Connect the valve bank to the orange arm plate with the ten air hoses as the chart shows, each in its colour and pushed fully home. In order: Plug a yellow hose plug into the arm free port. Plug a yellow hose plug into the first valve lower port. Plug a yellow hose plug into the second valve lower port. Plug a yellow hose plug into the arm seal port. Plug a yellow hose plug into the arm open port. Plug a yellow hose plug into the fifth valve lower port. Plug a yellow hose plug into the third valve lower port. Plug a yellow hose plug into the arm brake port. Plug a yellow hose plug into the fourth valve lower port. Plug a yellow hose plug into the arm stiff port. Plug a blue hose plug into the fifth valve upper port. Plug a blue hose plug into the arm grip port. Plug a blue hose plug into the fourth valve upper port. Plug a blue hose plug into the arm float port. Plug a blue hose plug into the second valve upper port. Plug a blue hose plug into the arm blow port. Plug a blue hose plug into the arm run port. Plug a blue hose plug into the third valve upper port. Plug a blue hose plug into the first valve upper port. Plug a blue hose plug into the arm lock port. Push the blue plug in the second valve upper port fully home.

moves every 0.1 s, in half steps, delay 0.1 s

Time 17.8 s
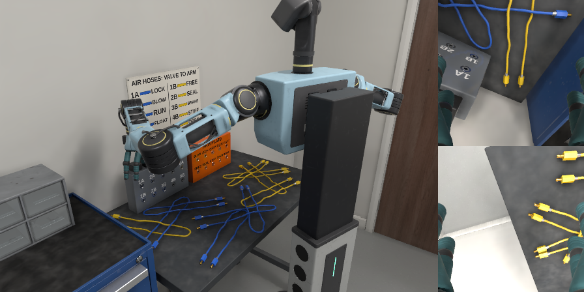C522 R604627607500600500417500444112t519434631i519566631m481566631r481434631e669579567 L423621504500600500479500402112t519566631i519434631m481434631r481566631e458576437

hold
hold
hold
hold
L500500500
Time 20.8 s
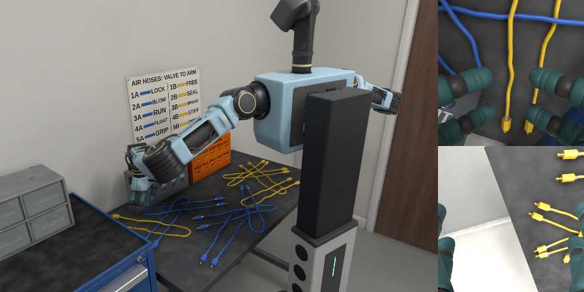C522 R604627607500600500417500444112t519434631i519566631m481566631r481434631e669579566 L422665505500600500480500402024t519520609i519479609m481479609r481519609e461588443

L494604500t500498499i500503498m500503498r500497499
L498584500t500497499i500505498m500505498r500495498
L500562500t500502502i500498502m500498502r500503502
L502538500
Li500497502m500497502
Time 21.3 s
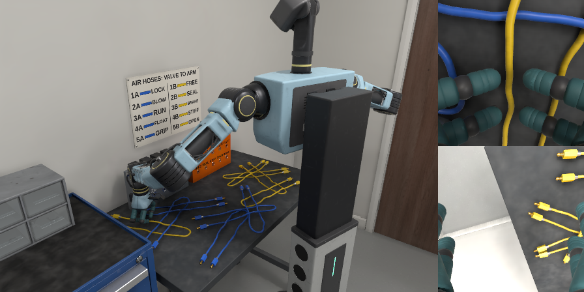C522 R604627607500600500417500444112t519434631i519566631m481566631r481434631e669579566 L421682505500600500481499402017t519517608i519484608m481484608r481516607e463597449

L502508500
hold
Li500498501
Lt500501501
Lt500496501i500504501m500504501r500496501
hold
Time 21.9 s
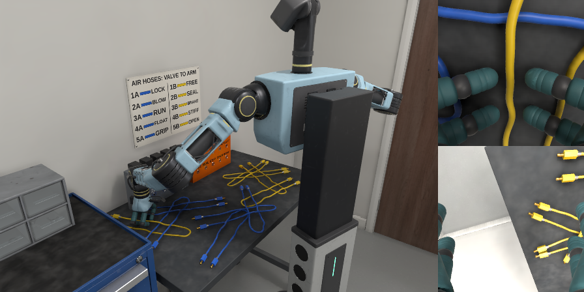C522 R604627607500600500417500444112t519434631i519566631m481566631r481434631e669579566 L421683505499600500481499402018t519517609i519483608m481483609r481518609e463597449

Lt500496501m500504501r500495501
Lt500495500i500504500m500505500r500495500
Lt500495500i500505500m500505500r500495500
Lt500495500m500505500r500495500
Lt500496501i500504501m500504501r500496501
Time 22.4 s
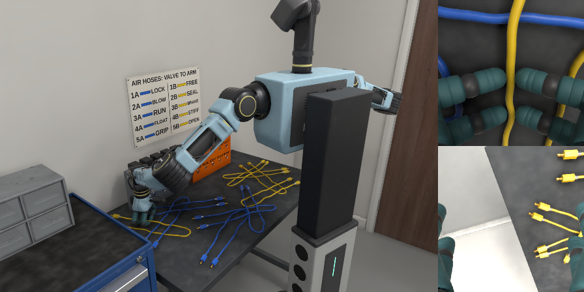C522 R604627607500600500417500444112t519434631i519566631m481566631r481434631e669579567 L421683505499600500481500402004t519509609i519490608m481490609r481510609e464597449

Lt500496501i500504501m500504501r500496501
Lt500501500i500499500m500505500r500495500
Lt500498498i500504498m500504497r500496497
Lt500493494i500511492m500511491r500489491
L502502496t500488490i500517486m500516485r500483485
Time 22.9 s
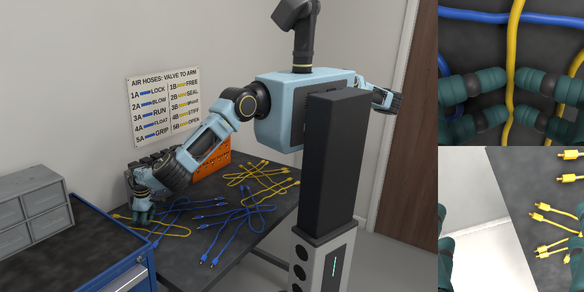C522 R604627607500600500417500444112t519434631i519566631m481566631r481434631e669579567 L421683505498600500481500402003t519509609i519490609m481491609r481509609e464597449

L506494494500500498500t500487490i500518485m500518484r500482484
L522486488
L540480481500504498500
L562478475500506498500
L578482471500508498500
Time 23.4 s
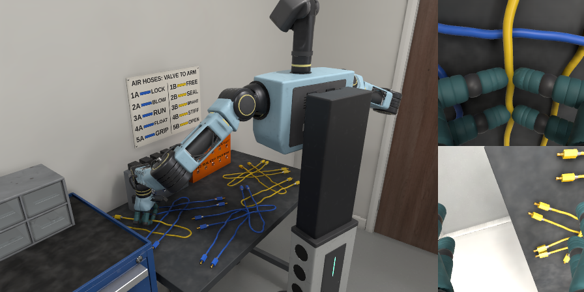C522 R604627607501600500417500444112t519434631i519566631m481566631r481434631e669579566 L426681503499600500480500402002t519508609i519491608m481492609r481509609e464594444

L588488469500510498500
L592492471500510498500
L580496473500508498500
L566498479500506498500
L542498485
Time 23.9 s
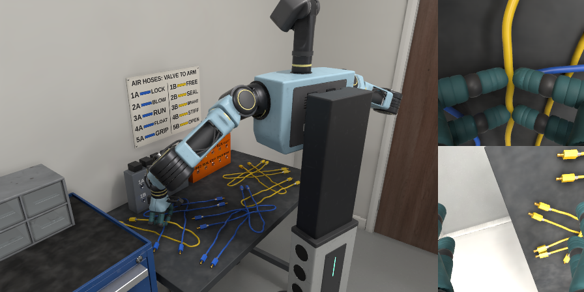C522 R604627607500600500417500444112t519434631i519566631m481566631r481434631e669579567 L442679498499600500474500403002t519508609i519491608m481492609r481509609e466588435

hold
L508498496500502500500
hold
hold
hold
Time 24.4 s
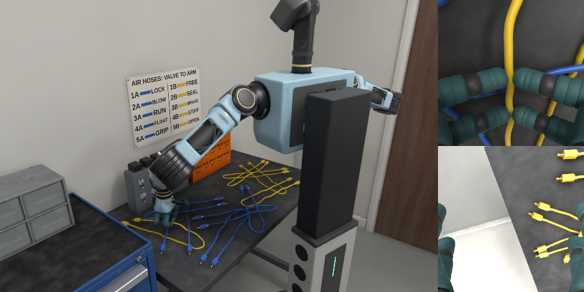C522 R604627607500600500417500444112t519434631i519566631m481566631r481434631e669579567 L445679497500600500473500404002t519508609i519491608m481492609r481509609e466586434

hold
Lt500490492i500515488m500515487r500485487
L502500500t500500497i500504495m500503495r500496495
Lt500512500i500490500m500489500r500511500
Lt500515501i500485501m500483501r500516501
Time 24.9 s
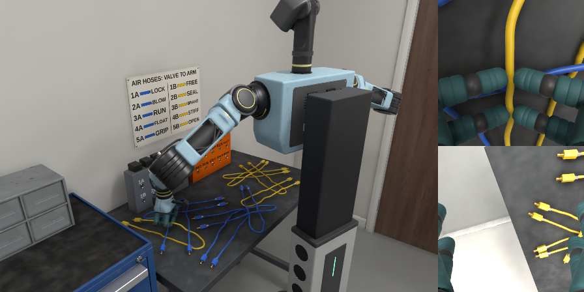C522 R604627607500600500417500444112t519434631i519566631m481566631r481434631e669579567 L445679497500600500473500404006t519511608i519489607m481490608r481510608e466587434

Lt500516502i500483502m500482501r500518501
Lt500508501i500490501m500490501r500510501
Li500496500r500504500
hold
hold
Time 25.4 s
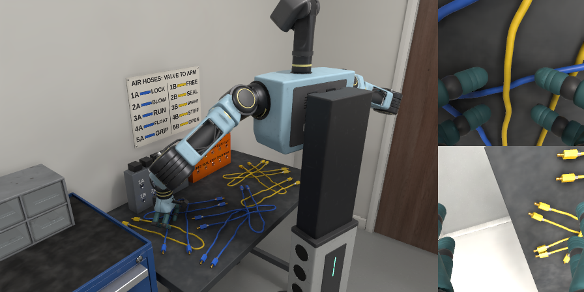C522 R604627607500600500417500444112t519434631i519566631m481566631r481434631e669579567 L445679497500600500473500404034t519525610i519475609m481475610r481525609e466587434

hold
L500492498
L500478500
L494456500
L490434504
L470422510
L444426519
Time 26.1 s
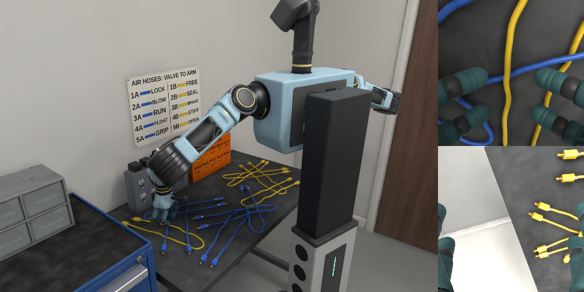C522 R604627607500600500417500444112t519434631i519566631m481566631r481434631e669579567 L443672498499600500473500404034t519525610i519475609m481475610r481525609e464581433

L418436525
L400448527
L404458527
L422468521
L450478515
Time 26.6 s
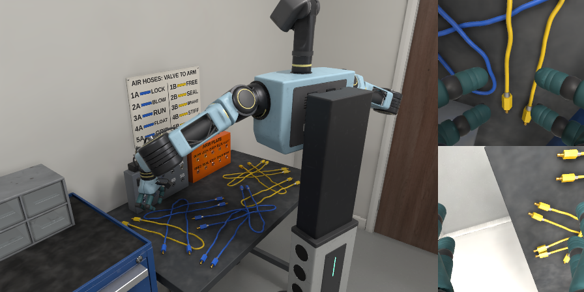C522 R604627607500600500417500444112t519434631i519566631m481566631r481434631e669579566 L427661502500600500473500404034t519525610i519475609m481475610r481525609e458578439

L474488508
hold
hold
hold
hold
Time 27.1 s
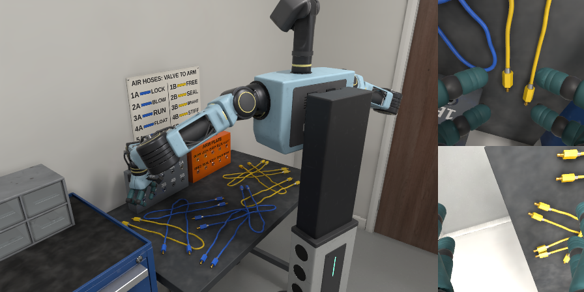C522 R604627607500600500417500444112t519434631i519566631m481566631r481434631e669579566 L422659504500600500473500404034t519525610i519475609m481475610r481525609e457579441

L488516504502508500500t500495500i500505500m500504500r500495500
L478536508502516500500
L474570512502518500500i500505500m500504500
L480596510500516500500t500499499i500501499m500501499r500499499
L490606506t500496498i500505498m500506497r500494497
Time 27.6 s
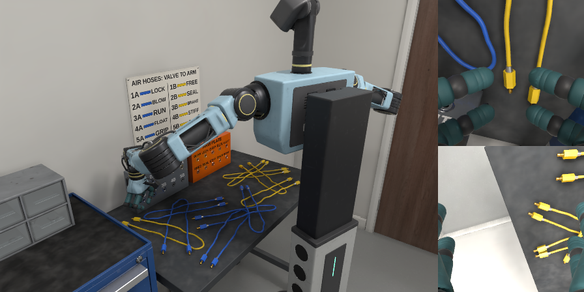C522 R604627607500600500417500444112t519434631i519566631m481566631r481434631e669579566 L418668506501600500465501406025t519521609i519480609m481478609r481521609e458586445

L498598502500506502500t500497500i500502500m500504500r500497500
L502576500t500496498i500506497m500506497r500494497
L504554498t500500501i500500501m500499501r500501501
L504532498m500499501r500501501
hold
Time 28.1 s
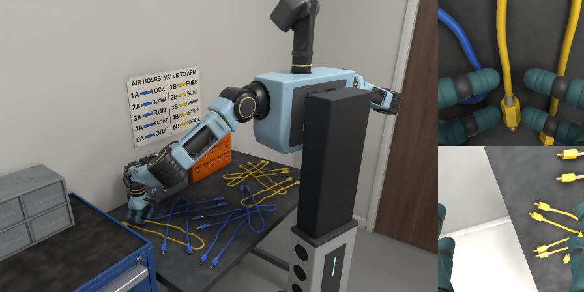C522 R604627607500600500417500444112t519434631i519566631m481566631r481434631e669579566 L418683506500600500463500407018t519518609i519483608m481482608r481517608e461595451

Lm500500501
hold
hold
Lt500495500i500504501m500505500r500495500
hold
Lt500495500i500504501m500505500
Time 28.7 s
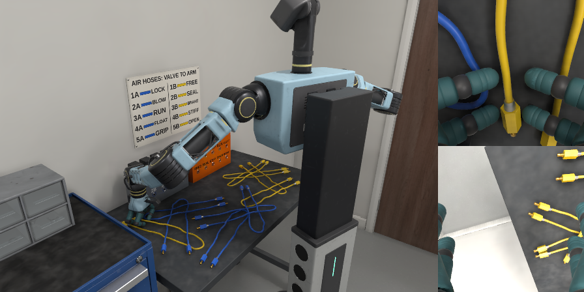C522 R604627607500600500417500444112t519434631i519566631m481566631r481434631e669579567 L418683506500600500463500407015t519515609i519484608m481484609r481516609e461595451

Lt500495500i500504500m500499500r500501500
Lt500495500i500505500
Lt500495500i500505500r500501500
Lt500495500i500505500
Lt500495500i500501500
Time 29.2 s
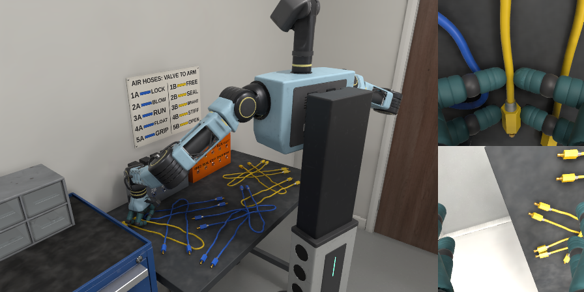C522 R604627607500600500417500444112t519434631i519566631m481566631r481434631e669579567 L418683506500600500463500407003t519509609i519489609m481484609r481516609e461595451

Lt500496496i500507495m500507496r500493496
Lt500492492i500514489m500514490r500486490
Lt500489489i500519484m500518486r500482486
hold
L502498498t500490492i500516488m500514490r500486490
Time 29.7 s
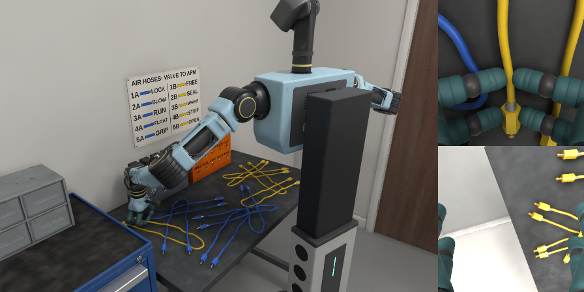C522 R604627607500600500417500444112t519434631i519566631m481566631r481434631e669579567 L418683506500600500463500407002t519508608i519490608m481488607r481513607e461595451

L502490498t500491493i500513490m500511492r500488492
L502478498t500493495i500511493m500508495r500491495
L502462498t500495497i500508495m500505497r500494497
L502448498t500497498i500505497m500502499r500497498
L500436498t500497498i500505497m500502499r500497498
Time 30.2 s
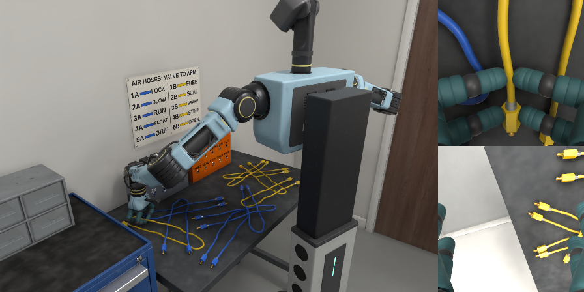C522 R604627607501600500417500444112t519434631i519566631m481566631r481434631e669579566 L418680506500600500463500407002t519508609i519490609m481487608r481514608e460593449

L500434500i500505497
L500444500
L502460502
L500478500
hold
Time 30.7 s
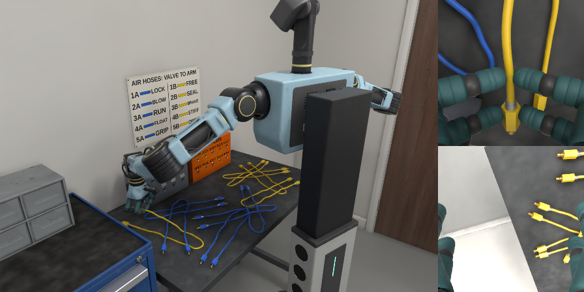C522 R604627607501600500417500444112t519434631i519566631m481566631r481434631e669579567 L418669506499600500463500407003t519508609i519489609m481486608r481514608e458587446

hold
L502498498
hold
L504498500
L510490508500502500500
L522478520498504502500
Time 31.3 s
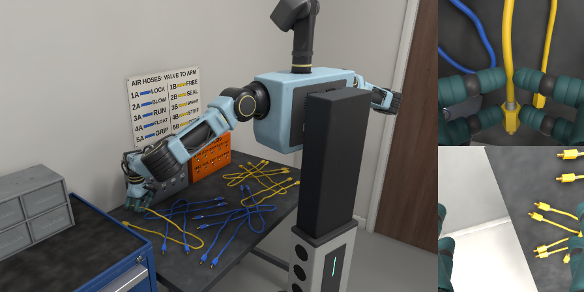C522 R604627607500600500417500444112t519434631i519566631m481566631r481434631e669579566 L418668506500600500463500407003t519508609i519489609m481486608r481514608e458587446

L543460541500506502500
L563448561500508502500
L577452581500510502500
L587464593502512502500
L593478599502512502500
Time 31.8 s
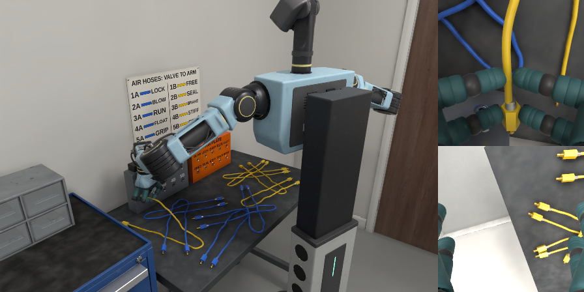C522 R604627607501600500417500444112t519434631i519566631m481566631r481434631e669579566 L428661517498600500458499409003t519509609i519489609m481486608r481514608e457588449

L599486603502514502500
L601492607502514502500
L602494609502514502500
L604496609504514502500
L604496609504514502500
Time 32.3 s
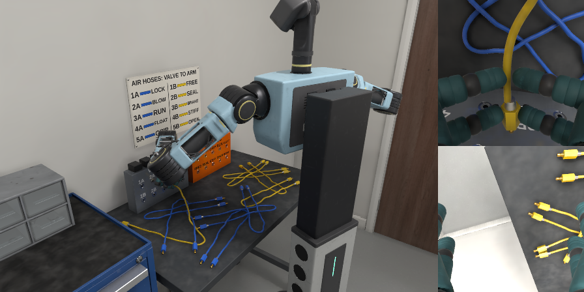C522 R604627607501600500417500444112t519434631i519566631m481566631r481434631e669579566 L447659538496600501450499413003t519509609i519489609m481486608r481514608e460600464

L604498609504514502500
L604498609504514504500
L606500609504514504500
L603502607504514504500
L599504607504514502500
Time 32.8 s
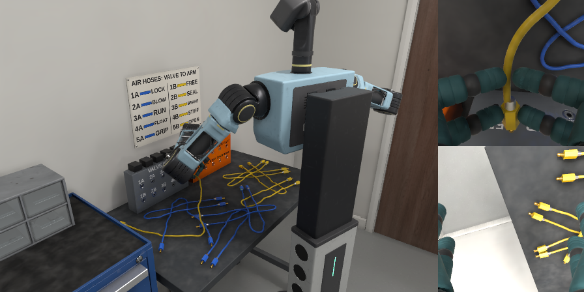C522 R604627607501600500417500444112t519434631i519566631m481566631r481434631e669579566 L467659560494600503442499419003t519509609i519489609m481486608r481513608e467608485

L591508601504514502500
L569524585
L545544565502508502500
L515560544
L494564528i500505497
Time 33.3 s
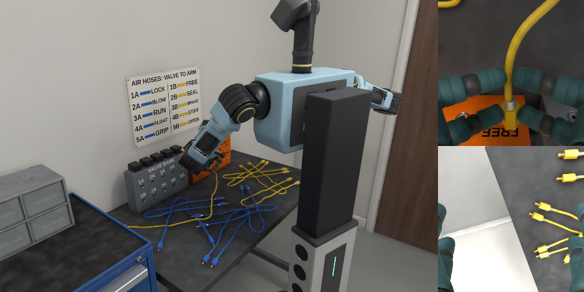C522 R604627607500600500417500444112t519434631i519566631m481566631r481434631e669579566 L482664579493600504436499423003t519509609i519489609m481486608r481513608e476609501

L484554514
L486538506r500498499
L490522500
hold
hold
